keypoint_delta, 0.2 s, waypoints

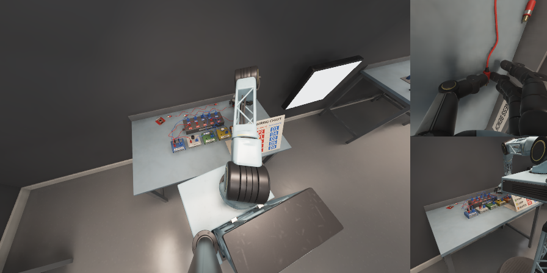R 306 1021 993, -26 84 47, -41 -54 74, 4, tips 0 7 164, 30 55 178, 0 35 180, -30 55 178. Camera 1885, 0 85 53, 100 0 0

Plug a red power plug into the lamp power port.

R532500478487497496487502488t500501499i500500500m500493499r500500500
